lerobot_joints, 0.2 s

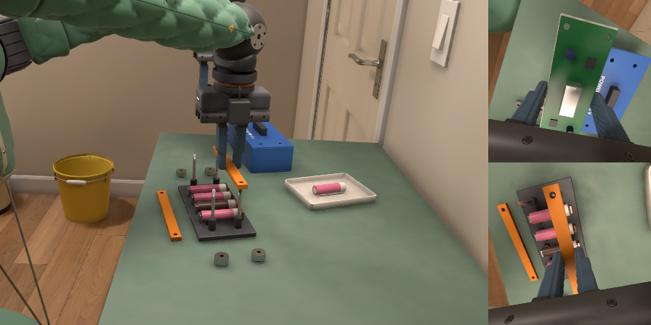R joints -50 138 56 110 116 -76 -57, 718 -191 94, 0 0 -100, 92 39 0, 15. L joints 111 39 -93 114 -71 93 8, 657 81 133, 0 0 -100, 92 39 0, 57. Torso joints 454. Camera 811 -984 416, -8 92 -38, 99 11 7
{"right_j1.pos": -49.8, "right_j2.pos": 138.5, "right_j3.pos": 55.6, "right_j4.pos": 110.0, "right_j5.pos": 115.8, "right_j6.pos": -76.0, "right_j7.pos": -56.5, "right_grip.pos": 14, "left_j1.pos": 110.9, "left_j2.pos": 38.9, "left_j3.pos": -92.8, "left_j4.pos": 114.1, "left_j5.pos": -71.4, "left_j6.pos": 92.9, "left_j7.pos": 8.3, "left_grip.pos": 52, "t1.pos": 454.4}

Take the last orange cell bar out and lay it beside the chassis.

{"right_j1.pos": -49.8, "right_j2.pos": 138.5, "right_j3.pos": 56.6, "right_j4.pos": 109.3, "right_j5.pos": 116.2, "right_j6.pos": -77.1, "right_j7.pos": -56.7, "right_grip.pos": 9, "left_j1.pos": 110.9, "left_j2.pos": 38.9, "left_j3.pos": -92.7, "left_j4.pos": 114.1, "left_j5.pos": -71.4, "left_j6.pos": 93.0, "left_j7.pos": 8.3, "left_grip.pos": 50, "t1.pos": 454.1}
